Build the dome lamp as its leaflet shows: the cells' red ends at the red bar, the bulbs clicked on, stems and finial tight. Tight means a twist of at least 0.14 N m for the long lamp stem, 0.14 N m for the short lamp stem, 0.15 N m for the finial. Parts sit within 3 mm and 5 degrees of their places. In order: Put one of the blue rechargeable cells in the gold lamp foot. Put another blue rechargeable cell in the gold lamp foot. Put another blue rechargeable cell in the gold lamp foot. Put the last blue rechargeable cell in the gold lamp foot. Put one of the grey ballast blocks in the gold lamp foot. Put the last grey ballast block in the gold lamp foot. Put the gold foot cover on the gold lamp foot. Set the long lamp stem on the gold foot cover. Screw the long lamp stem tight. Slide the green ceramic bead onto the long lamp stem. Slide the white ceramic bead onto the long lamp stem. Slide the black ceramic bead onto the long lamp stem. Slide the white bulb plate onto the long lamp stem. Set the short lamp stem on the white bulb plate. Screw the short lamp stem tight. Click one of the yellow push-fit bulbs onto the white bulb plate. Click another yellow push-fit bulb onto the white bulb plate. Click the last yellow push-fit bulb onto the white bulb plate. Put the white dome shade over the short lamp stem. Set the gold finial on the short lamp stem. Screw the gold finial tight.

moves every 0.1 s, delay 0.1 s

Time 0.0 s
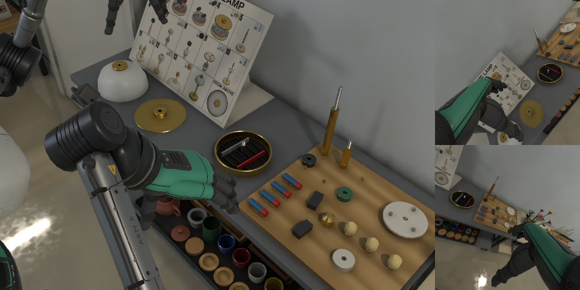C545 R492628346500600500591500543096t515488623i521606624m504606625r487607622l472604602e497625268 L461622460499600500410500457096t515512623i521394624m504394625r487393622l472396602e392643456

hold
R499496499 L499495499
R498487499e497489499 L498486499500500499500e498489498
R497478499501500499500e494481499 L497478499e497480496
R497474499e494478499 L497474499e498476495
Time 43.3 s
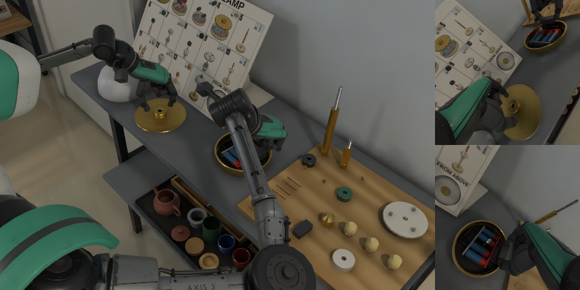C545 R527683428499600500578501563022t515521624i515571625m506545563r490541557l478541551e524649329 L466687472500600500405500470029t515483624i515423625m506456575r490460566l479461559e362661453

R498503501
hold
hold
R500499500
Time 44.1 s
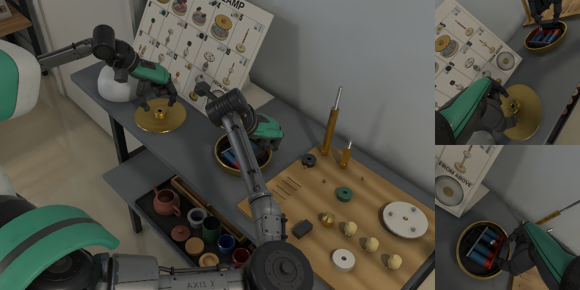C545 R526684428499600500578501563022t515521624i515571625m506545563r490542556l478542551e523650330 L466687472500600500405500470029t515483624i515423625m506456575r490460566l479461559e362661453

R501502498
R502504497
R502504497
R501504498
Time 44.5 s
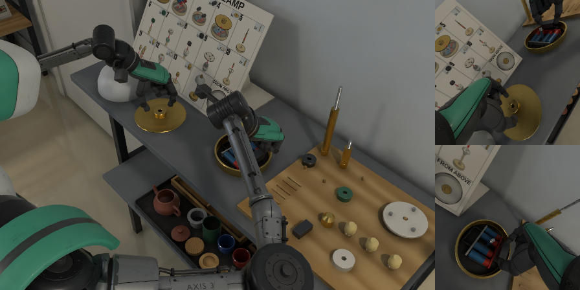C545 R527685427499600500578501563022t515521624i515571625m506545563r490542556l478542551e523650329 L466687472500600500405500470029t515483624i515423625m506456575r490460566l479461559e362661453

R500503499
R499503500
R499502501
R499503501
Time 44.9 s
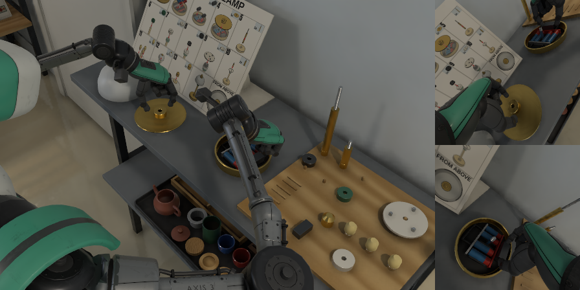C545 R527687427499600500578501563022t515521624i515571625m506545563r490542556l478542551e523651328 L466687472500600500405500470029t515483624i515423625m506456575r490460566l479461559e362661453

R500504501
R500504500
R499503500
hold
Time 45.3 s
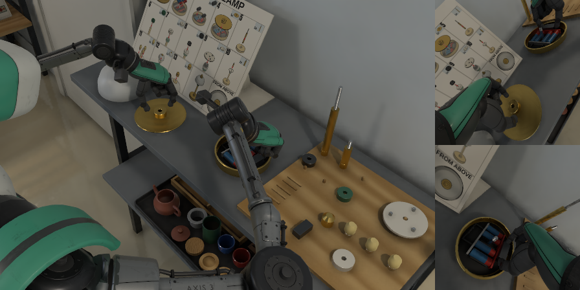C545 R527689427499600500578501563022t515521624i515571625m506545563r490542556l478542551e523652328 L466687472500600500405500470029t515483624i515423625m506456575r490460566l479461559e362661453

hold
Ri501489498r500501500
Rt501506499i501495499
R500499499500499500500t500499500i501500500r500499500
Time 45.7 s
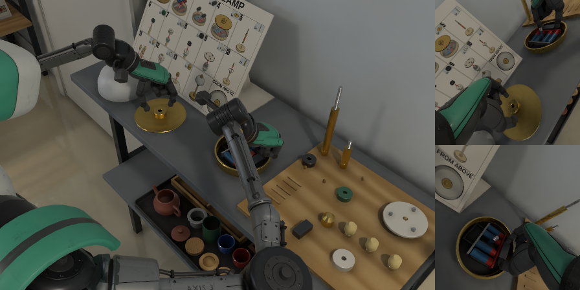C545 R527689427499600500578501563022t515521624i515571625m506545563r490542556l478542551e523652328 L466687472500600500405500470029t515483624i515423625m506456575r490460566l479461559e362661453

Ri500501500r500499500
R500498500500498500500t500498500i500501500
R501495499t500498500i500502500
R502490495t500497500i500503500
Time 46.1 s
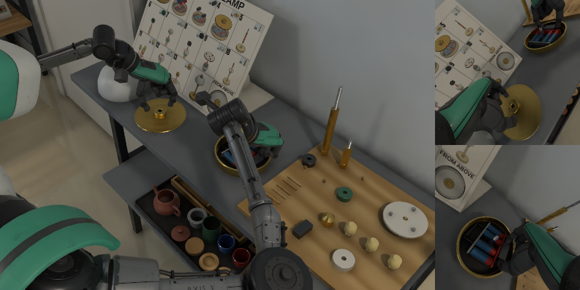C545 R527689427499600499576501565025t515519624i516573625m506545563r490541556l478542551e523652328 L466687472500600500405500470029t515483624i515423625m506456575r490460566l479461559e362661453

R505487487t500493500i500507500m500499505r500499504l500500503
R510486477t500494500i500507500m500499506l500499503
R514490466500501500500t500496500m500501507r500499507l501498506
R518494458m500500506l500499503e503489456
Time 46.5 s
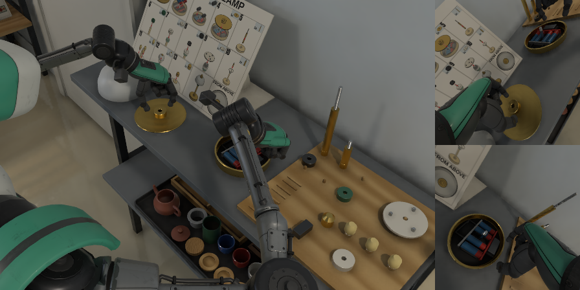C545 R530683420500600500577500564034t515513624i516580625m506543568r490540559l478541553e524649323 L466687472500600500405500470029t515483624i515423625m506456575r490460566l479461559e362661453

R520497454i499501500m500500505r500500504e500487451
R520498453500500500500m500499504r500500502l500500502e496486450
R520500453r500500502
R520500453r500500502
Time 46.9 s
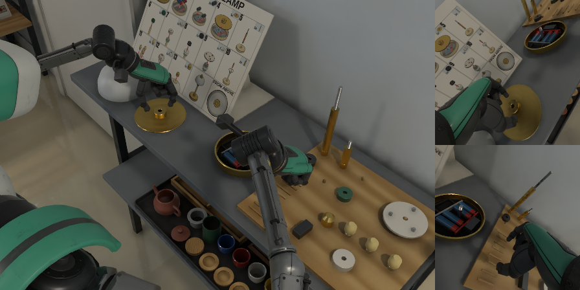C545 R539683400500600500577500564036t515512624i515581625m506543574r490540564l478540557e525644302 L466687472500600500405500470029t515483624i515423625m506456575r490460566l479461559e362661453

R518500458l500500502
R515500465500501500500
R511501475
R507501485l501499501
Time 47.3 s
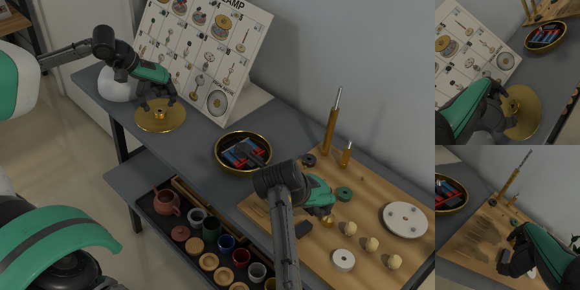C545 R547683382501600500577499563036t515512624i515581625m506543574r490540566l478540559e518636281 L466687472500600500405500470029t515483624i515423625m506456575r490460566l479461559e362661453

R503501493
hold
hold
hold
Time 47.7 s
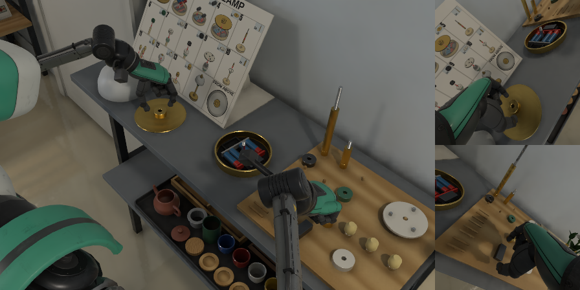C545 R547683380500600500577500563036t515512624i515581625m506543574r490540566l479539560e517635280 L466687472500600500405500470029t515483624i515423625m506456575r490460566l479461559e362661453

hold
hold
hold
R500502500t500505500i500495500
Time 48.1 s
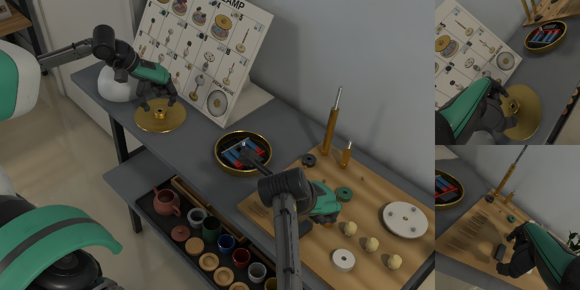C545 R547683380500600500578500563036t515512624i515581625m506543574r490540566l479539560e517635280 L466687472500600500405500470029t515483624i515423625m506456575r490460566l479461559e362661453

R500505500
R500508500t500505500i500495500
R501510500t500504500i500495500
R501509500t500504500i500495500
